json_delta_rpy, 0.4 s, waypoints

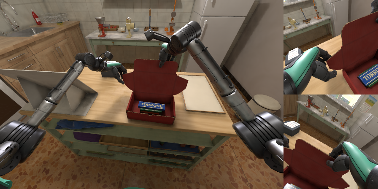R 615 -30 1082, 21 17 -96, 98 0 21, 0, tips 16 40 124, 21 53 125, 4 52 125, -12 51 122, -27 52 110. L 610 163 981, -2 -44 -90, -98 20 -8, 30, tips 15 -24 125, 21 -69 125, 4 -70 125, -13 -70 122, -28 -72 109. Base. Head 6 39. Camera 123 9 1340, 72 8 -69, 11 -99 -1

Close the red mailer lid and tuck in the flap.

{"right": {"position": {"x": -0.2, "y": 0.3, "z": -4.1}, "rotation": {"roll": -0.1, "pitch": 0.2, "yaw": -0.3}, "thumb": {"thumb_x": 2.5, "thumb_y": 24.2, "thumb_z": -10.9}, "index": {"index_x": -1.1, "index_y": -12.9, "index_z": -5.5}, "middle": {"middle_x": 0.2, "middle_y": -5.0, "middle_z": -2.3}, "ring": {"ring_x": 0.2, "ring_y": -2.5, "ring_z": -1.1}, "little": {"little_x": 1.4, "little_y": -2.8, "little_z": -0.7}}, "left": {"position": {"x": -44.8, "y": -12.7, "z": -1.6}, "rotation": {"roll": 1.4, "pitch": -10.0, "yaw": 0.5}, "thumb": {"thumb_x": 0.0, "thumb_y": 0.1, "thumb_z": 0.0}, "index": {"index_x": -0.1, "index_y": 0.6, "index_z": -0.3}, "middle": {"middle_x": 0.0, "middle_y": -0.3, "middle_z": 0.2}, "ring": {"ring_x": 0.0, "ring_y": 0.1, "ring_z": 0.0}, "little": {"little_x": 0.1, "little_y": -0.2, "little_z": -0.1}}, "head": {"pan": -0.1, "tilt": 0.0}}
